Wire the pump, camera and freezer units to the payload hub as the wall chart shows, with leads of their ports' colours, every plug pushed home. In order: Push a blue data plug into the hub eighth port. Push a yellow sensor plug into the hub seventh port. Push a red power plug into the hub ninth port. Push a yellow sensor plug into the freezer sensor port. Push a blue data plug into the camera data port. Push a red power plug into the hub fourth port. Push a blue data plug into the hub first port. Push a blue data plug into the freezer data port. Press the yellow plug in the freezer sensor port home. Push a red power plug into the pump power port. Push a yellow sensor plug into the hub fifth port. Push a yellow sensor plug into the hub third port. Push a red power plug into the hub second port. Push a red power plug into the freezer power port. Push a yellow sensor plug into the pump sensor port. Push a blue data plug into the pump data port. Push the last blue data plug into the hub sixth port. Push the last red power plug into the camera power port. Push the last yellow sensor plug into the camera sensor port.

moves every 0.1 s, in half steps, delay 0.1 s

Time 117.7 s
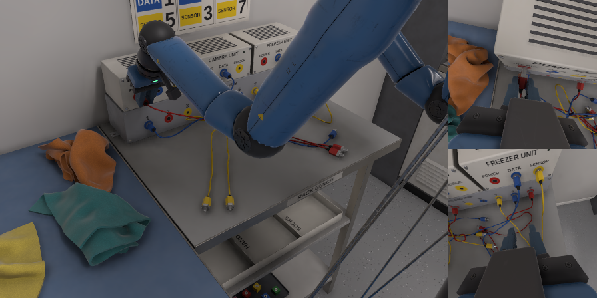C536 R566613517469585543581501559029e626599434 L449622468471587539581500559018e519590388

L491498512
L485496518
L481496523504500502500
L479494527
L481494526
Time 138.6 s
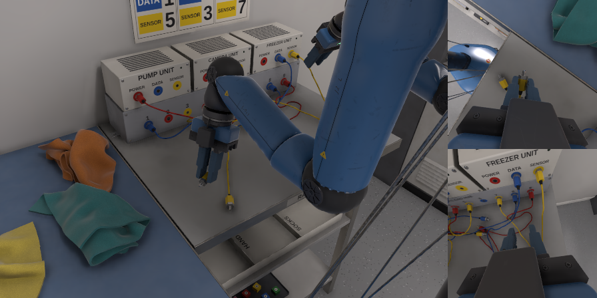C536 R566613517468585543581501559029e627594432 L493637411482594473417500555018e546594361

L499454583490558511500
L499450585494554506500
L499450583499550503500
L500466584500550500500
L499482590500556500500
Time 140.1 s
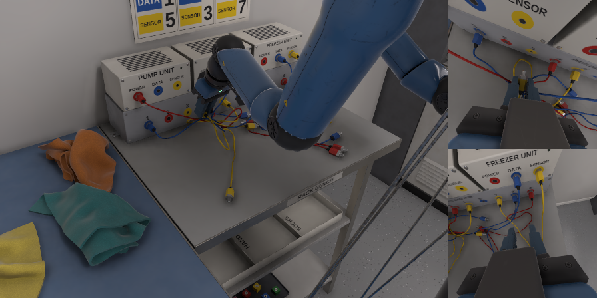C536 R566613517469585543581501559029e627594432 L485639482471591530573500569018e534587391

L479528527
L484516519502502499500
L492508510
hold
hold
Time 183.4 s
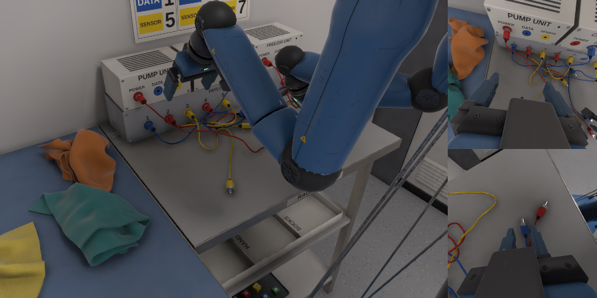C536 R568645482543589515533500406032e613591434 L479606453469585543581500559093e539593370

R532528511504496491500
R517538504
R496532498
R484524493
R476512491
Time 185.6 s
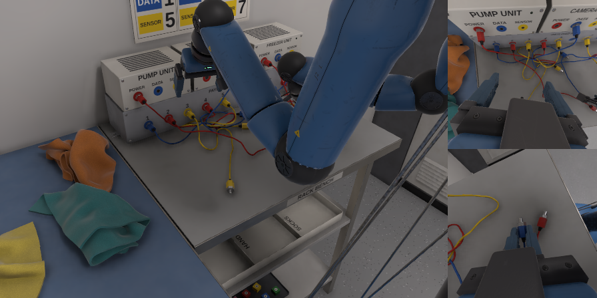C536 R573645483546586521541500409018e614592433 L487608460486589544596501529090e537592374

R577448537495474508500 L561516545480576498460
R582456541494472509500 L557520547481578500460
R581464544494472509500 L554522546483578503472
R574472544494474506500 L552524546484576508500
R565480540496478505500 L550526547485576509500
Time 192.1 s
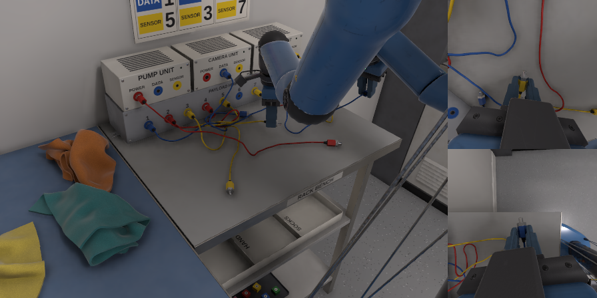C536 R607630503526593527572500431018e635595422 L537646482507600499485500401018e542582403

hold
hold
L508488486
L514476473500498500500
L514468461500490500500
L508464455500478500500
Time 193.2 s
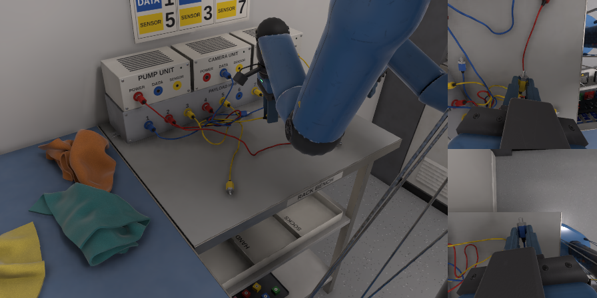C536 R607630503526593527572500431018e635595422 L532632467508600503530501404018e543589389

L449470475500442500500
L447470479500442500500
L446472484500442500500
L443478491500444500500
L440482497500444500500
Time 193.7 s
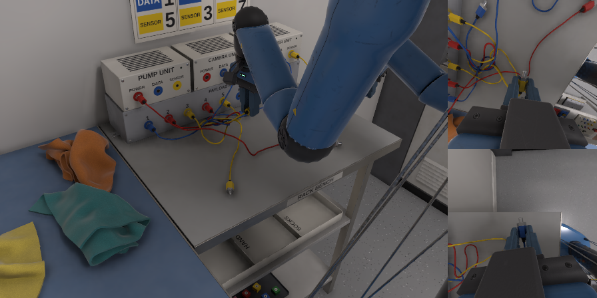C536 R607629503526593527572500431018e635595422 L518624462506600508576500435018e539590385

L439484504500442500500
L439486512500442500500
L438488514500442500500
L438490514500442500500
L439494516501442502500
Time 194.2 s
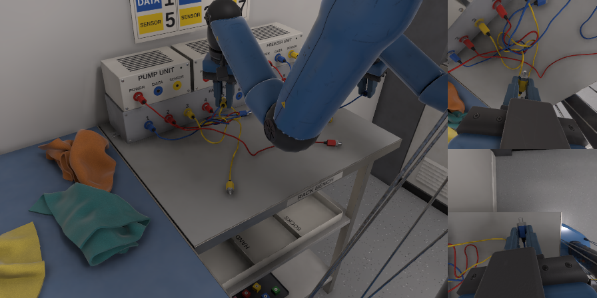C536 R607630503526593527572500431018e635595422 L500621464502599510599500486018e533587389

L441496522501442502500
L444498527503442501500
L448504534503442501500
L451508539501444502500
L455510542501448502500
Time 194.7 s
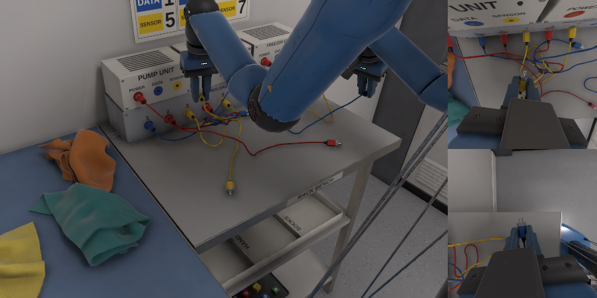C536 R607629503526593527572500431018e635595422 L485621472496599510591500541018e526582397

L463508539501466502500
L468506536501486502500
L475504532
L481500526
L487500517
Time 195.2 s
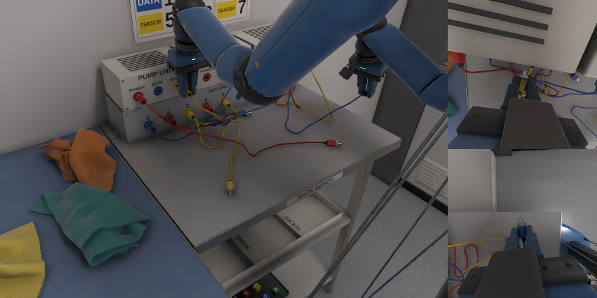C536 R607630503526593527572500431018e635595422 L475623482493599509580500559018e520574407

L493500511
hold
hold
hold
hold
L496500505494500494500
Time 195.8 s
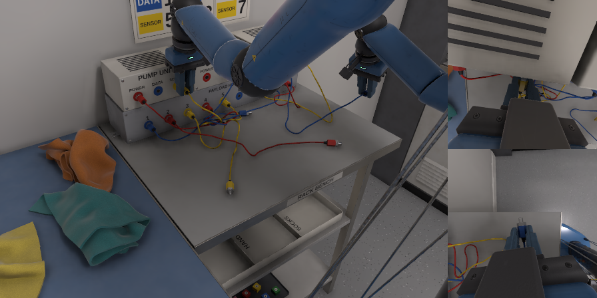C536 R607630503526593527572500431018e635595422 L474623484493599510581500559018e518572409

L492500510488500491500
L490498511491500494500
L492498510
L490496511
L485496518504500502500
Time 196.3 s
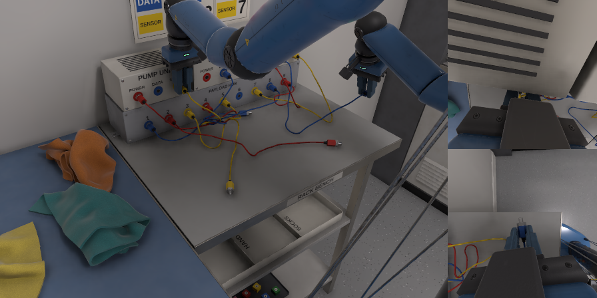C536 R607630503526593527572500431018e635595422 L472623486498600504581500559018e514565415

L482498525
L481496526504502502500
L481498526
L483498522
L494498509
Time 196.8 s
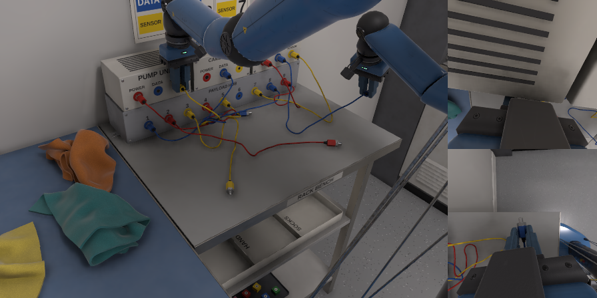C536 R608629502526593528572501431018e635595422 L471623488498600503581500559018e512560419

L498500501501500502500
L502500499500500500500
hold
hold
hold
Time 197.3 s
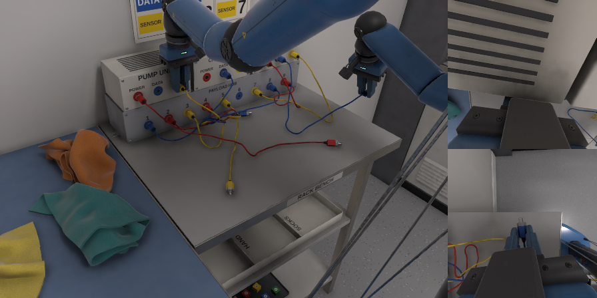C536 R607630503526593527572500431018e634595422 L471623488497600504581500559018e513563417

L501500502500500500511
hold
hold
hold
L500500500
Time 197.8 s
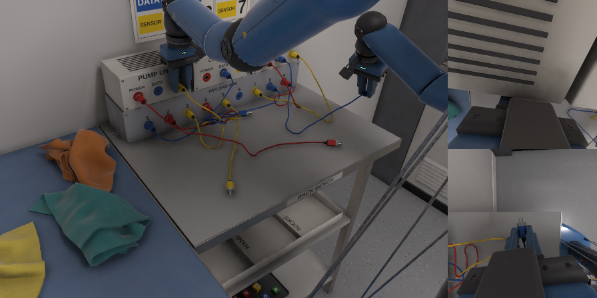C536 R607629503526593527572500431018e635595422 L471623488497600504581500559029e513563417

hold
R499502498500502500500 L502496496
R496514490500508500500 L511482484
R496528482502516499500 L520466471500502500500
R496540474503526498500 L526466465500512500500
R493546469502534496500 L527476464499526498500
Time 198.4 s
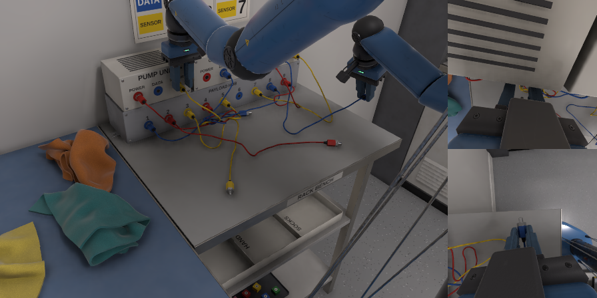C536 R607633501528592526568500426018e635595421 L473619485497600504581500558029e515567414

R490548469502536496500 L529486463496544498500
R489548471501536497500 L528492466494560499500
R493546476502530499500 L528496469494562499500
R496542482502522499500 L526500470497560499500
R496536486 L527502467497560499500
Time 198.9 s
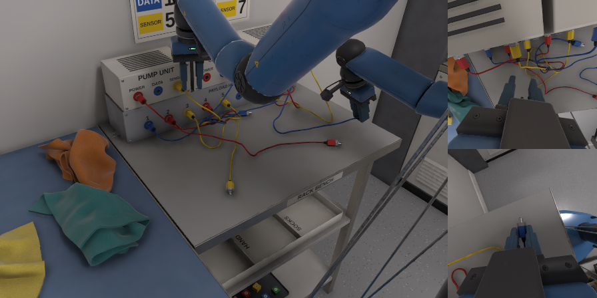C536 R604646493538591517541500409018e634595422 L481615475499600502598500518029e520575407

R496528490 L530506465496564500500
R499520494500500500500 L531514467496566500500
R501514497 L531522469496564500500
L528520476496558500500
R500500500500500500510 L526516484497552502500
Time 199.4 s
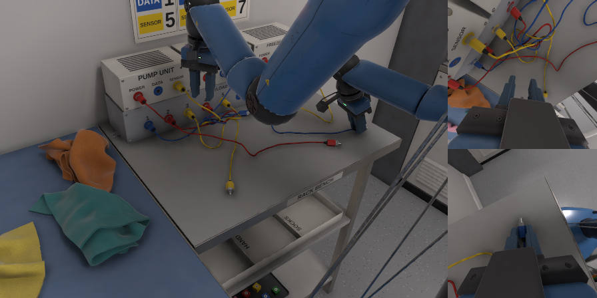C536 R604654491540591516536500407018e634595422 L489618467499600500591500459029e526581399

L523512488497544502500
L519508488498536501500
L515506491500526500500
L515504493500516500500
hold
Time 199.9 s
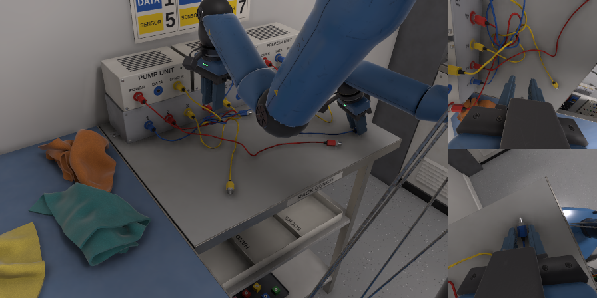C536 R604654491540591516536500407028e634595422 L495622463498600498568500427029e530584395

L502500499
hold
hold
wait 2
R497472499
R491446501500496500500
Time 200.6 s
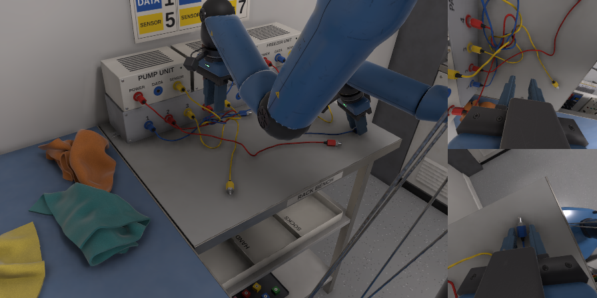C536 R604654491540591516536500407028e634595422 L496622463498600498566500425029e530585394

R477440500498478501500
R460442504498454504500
R445450506498438504500
R433458506497428502500
R426462506497424502500
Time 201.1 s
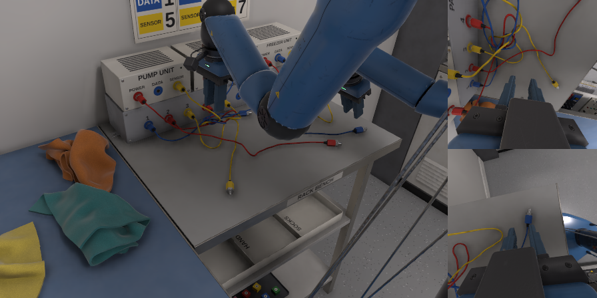C536 R595639491531592526563500423028e634595422 L496622463498600498566500425029e530585394

R424464507497424502500
R424466507495424503500
R423466508495424503500
R422466511496424500500
R425472511496424500500
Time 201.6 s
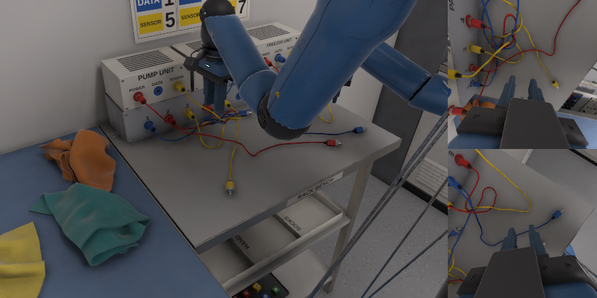C536 R574629493505593536599500485028e631594424 L496622463498600498566500425029e530585394

R421480516496422500500
R421488520494422499500
R421496525496424498500
R421502528496424498500
R422506527496424498500
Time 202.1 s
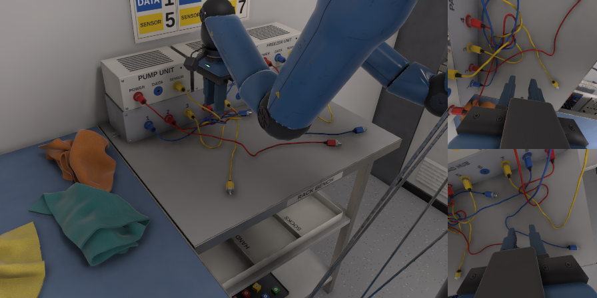C536 R552624498482595527583500556028e620593434 L496622463498600498566500425029e530585394

R425506527496426498500
R431510526498432497500
R439516523499438498500
R450528522499440498500
R457538522501442497500
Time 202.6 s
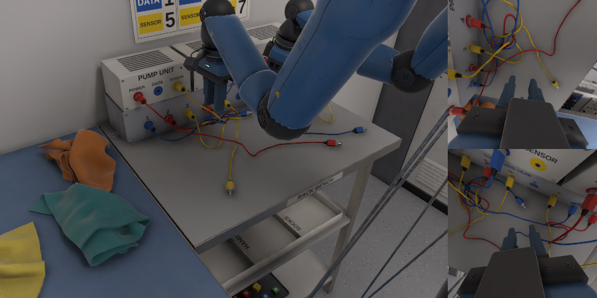C536 R532627506473596508529500596028e606586448 L496622463498600498566500425029e530585394

R460540520501458497500
R466538517502476499500
R472530512
R481520507
R490510504500500500500
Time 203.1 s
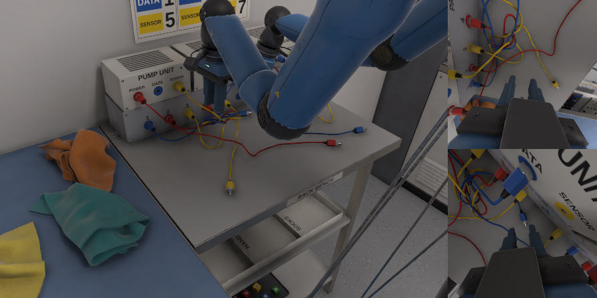C536 R521637511474597499496500600028e596578457 L496622463498600498566500425029e530585394

hold
hold
hold
R497516499501496502500
R493530500499490503500
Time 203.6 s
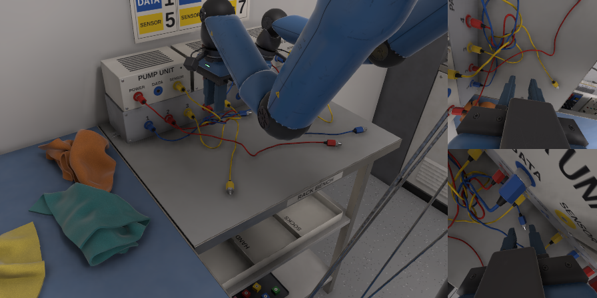C536 R520639511474597499496500600028e594577458 L496622463498600498566500425029e530585394

R490538499499486503500
R490540499500486504500
R492540498500490504500
R496536500499494503500
R500530500
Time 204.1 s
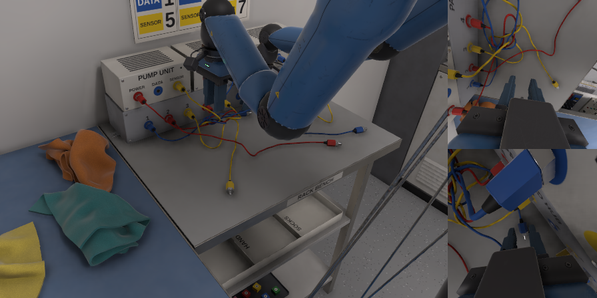C536 R517650511471596495485500599028e592573461 L496622463498600498566500425029e530585394

R500522500
R499516498
R499512498
R500506500
hold
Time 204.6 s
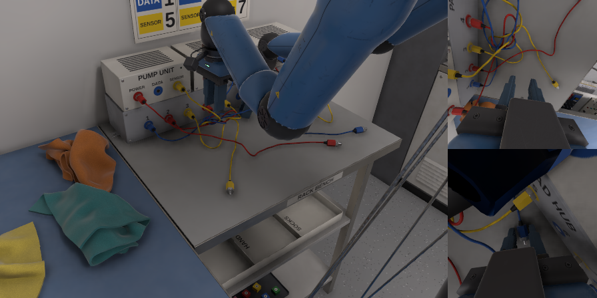C536 R517656511471596495484500599028e589571463 L496622463498600498566500425029e530585394

hold
R500500500500498500472
hold
hold
hold
hold
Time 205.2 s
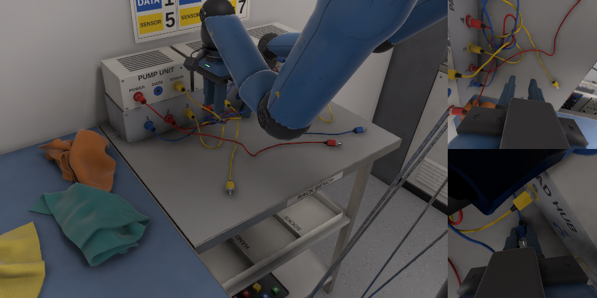C536 R517656511471596495483500599018e589570464 L496622463498600498566500425029e530585394

hold
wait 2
R509490499
R517482501
R524474501
R528466499500502500500
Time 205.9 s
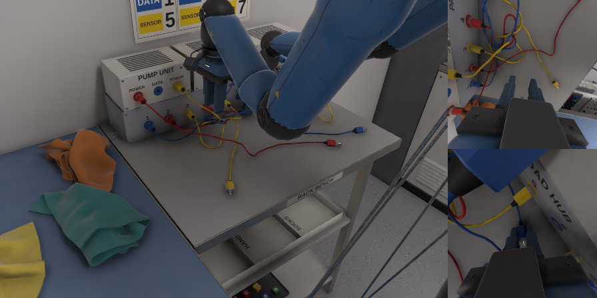C536 R520653511471596495483500599018e591573462 L495622463498600498566500425029e530585394

R526464496500504500500
R520464495500504500500
R515466493500506500500
R514470492500508500500
R518474484500510500500
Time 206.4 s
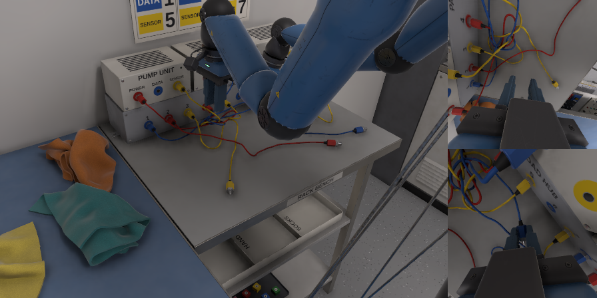C536 R525643510471596497488500599018e599580457 L496622463498600498566500425029e530585394

R525478475500512500500
R527486467500512500500
R529496463500512500500
R529506463500512500500
R527512464500510500500
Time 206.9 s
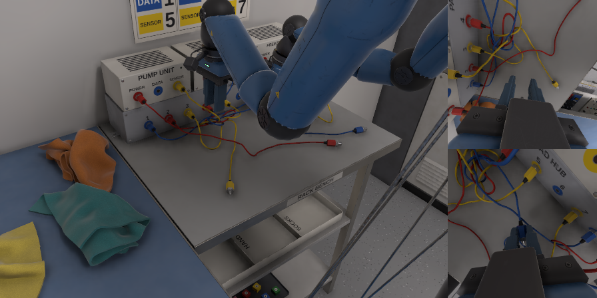C536 R533640502470596500499499600018e607586448 L496622463498600498566500425029e530585394

R524520466500510500500
R521526469497512499500
R520530471497512499500
R518532475500510500500
R514532477500508500500
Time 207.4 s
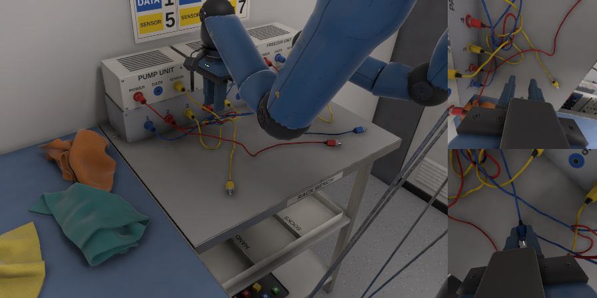C536 R538647494471596502510500600018e615591440 L496622463498600498566500425029e530585394

R513530483500506500500
R508528490
R506524494
R502516496
R502512499
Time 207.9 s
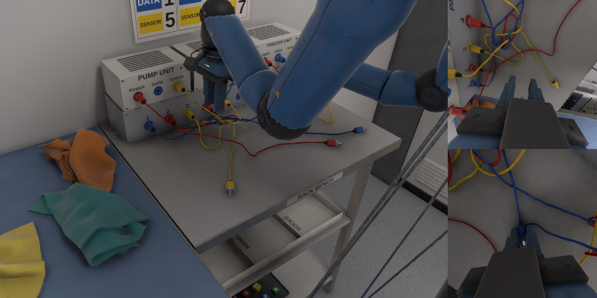C536 R541654490471596504514500599018e618592436 L496622463498600498566500425029e530585394

R500506500
hold
hold
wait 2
R502500496 L500500500
R505498492500502500500
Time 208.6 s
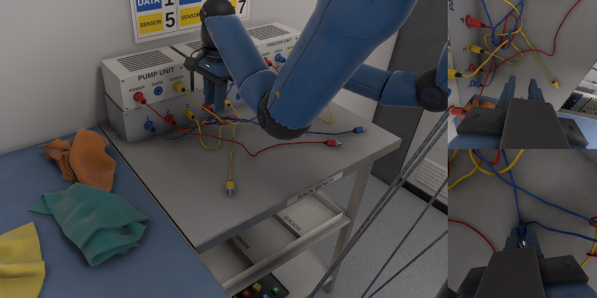C536 R541655490471596504514500599018e618592436 L496622463498600498566500425029e530585394

R505494492500504500500
R505492492
R506494491500504500500
R508496490500504500500
R506496491500504500500
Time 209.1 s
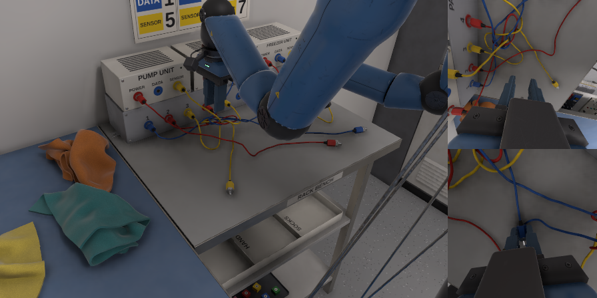C536 R542654488471595505517500599018e620593434 L496622463498600498566500425029e530585394

R506496491499504498500
R505498490499504498500
R505498490500504500500
R505498490500504500500
R505498490500504500500
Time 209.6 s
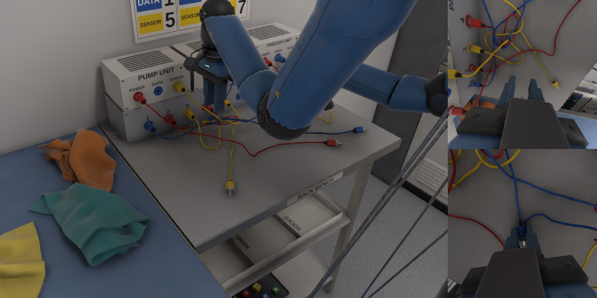C536 R543653486471596506521500598018e622593432 L496622463498600498566500425029e530585394

R508500490500504500500
R508500490500504500500
R505498490500506500500
R505498490
R505498490500502500500
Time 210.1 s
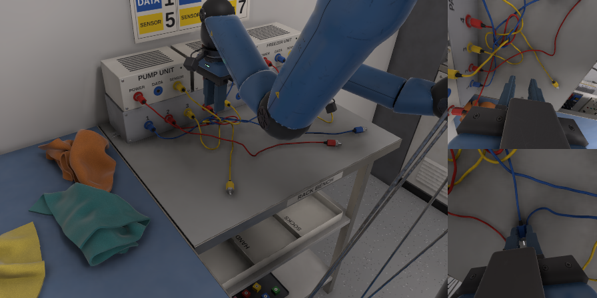C536 R545653483471595507525500597018e625594430 L496622463498600498566500425029e530585394

R507500489500504500500
R508500490
hold
R501498497
hold
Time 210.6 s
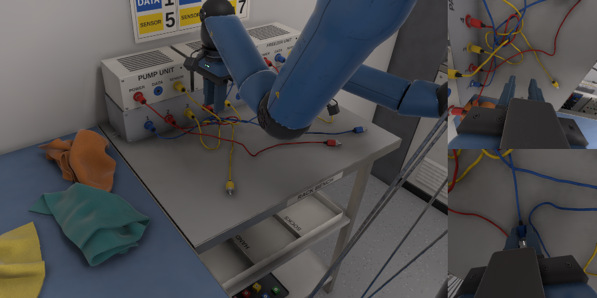C536 R546653481471595508527500596018e627594428 L496622463498600498566500425029e530585394

hold
hold
hold
R489500502
R476502503
R468502506
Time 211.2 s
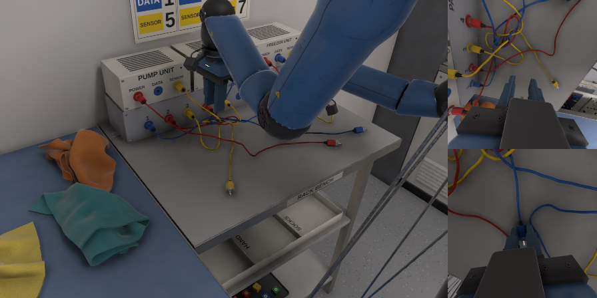C536 R545653481471595508527500596018e626594428 L496622463498600498566500425029e530585394

R468504506
R470506504
R478508502
R487508501
R496508500
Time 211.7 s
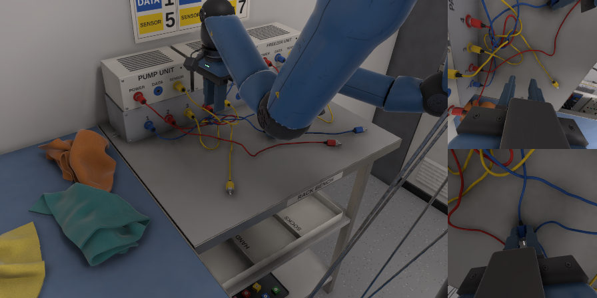C536 R537655482472596508527500596018e620593432 L496622463498600498566500425029e530585394

R498504501
R500500500500500500510
hold
hold
R500500500
hold
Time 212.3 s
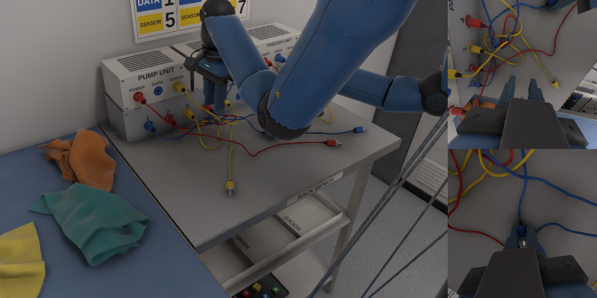C536 R536656482471596508527500596024e619593433 L496622463498600498566500425029e530585394

hold
hold
hold
R506470499
R513442499500504500500 L506500501500504500500
R525436499500526500500 L526502512502516499500
